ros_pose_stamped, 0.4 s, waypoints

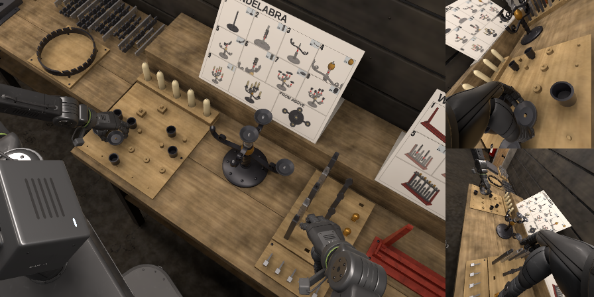R 471 -224 324, 0 0 -100, 44 90 0, 81, tips 13 -10 103, 18 89 104, 3 89 105, -11 90 102, -24 88 86. L 307 426 25, 0 0 -100, -96 29 0, 45, tips 12 -10 104, 20 -68 105, 5 -68 105, -9 -34 48, -18 -34 44. Base. Camera 188 -290 1190, 28 37 -89, 80 -59 1
right_pose: {position: {x: 0.4713, y: -0.2242, z: 0.3243}, orientation: {x: -0.226, y: -0.974, z: 0.000, w: 0.001}}
right_gripper: {position: 0.0806}
right_thumb: {thumb_x: 0.0125, thumb_y: -0.0103, thumb_z: 0.1033}
right_index: {index_x: 0.0177, index_y: 0.0890, index_z: 0.1043}
right_middle: {middle_x: 0.0033, middle_y: 0.0895, middle_z: 0.1053}
right_ring: {ring_x: -0.0105, ring_y: 0.0899, ring_z: 0.1022}
right_little: {little_x: -0.0237, little_y: 0.0879, little_z: 0.0858}
left_pose: {position: {x: 0.3070, y: 0.4264, z: 0.0248}, orientation: {x: 0.595, y: -0.804, z: 0.000, w: 0.001}}
left_gripper: {position: 0.0453}
left_thumb: {thumb_x: 0.0123, thumb_y: -0.0103, thumb_z: 0.1045}
left_index: {index_x: 0.0200, index_y: -0.0680, index_z: 0.1053}
left_middle: {middle_x: 0.0049, middle_y: -0.0684, middle_z: 0.1046}
left_ring: {ring_x: -0.0085, ring_y: -0.0340, ring_z: 0.0480}
left_little: {little_x: -0.0180, little_y: -0.0342, little_z: 0.0437}
base: {forward: 0.0000, left: 0.0000, turn_left: 0.000}

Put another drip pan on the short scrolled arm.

right_pose: {position: {x: 0.4711, y: -0.2251, z: 0.3243}, orientation: {x: -0.226, y: -0.974, z: -0.001, w: 0.001}}
left_pose: {position: {x: 0.3139, y: 0.4151, z: 0.0673}, orientation: {x: 0.595, y: -0.804, z: 0.000, w: 0.000}}
left_gripper: {position: 0.0309}
left_thumb: {thumb_x: 0.0149, thumb_y: -0.0309, thumb_z: 0.1013}
left_index: {index_x: 0.0191, index_y: -0.0579, index_z: 0.1043}
left_middle: {middle_x: 0.0050, middle_y: -0.0593, middle_z: 0.1027}
left_ring: {ring_x: -0.0078, ring_y: -0.0333, ring_z: 0.0486}
left_little: {little_x: -0.0177, little_y: -0.0342, little_z: 0.0436}
